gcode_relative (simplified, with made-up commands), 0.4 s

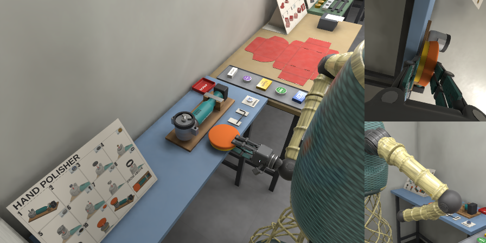R 449 -200 29, 100 0 0, 0 0 100, 35. Base. Camera 162 527 929, 44 -55 -71, -80 -59 -4

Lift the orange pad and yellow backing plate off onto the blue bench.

G91 G1 X0.0 Y0.5 Z-1.6 A0.0 B0.0 C0.0 S0.0
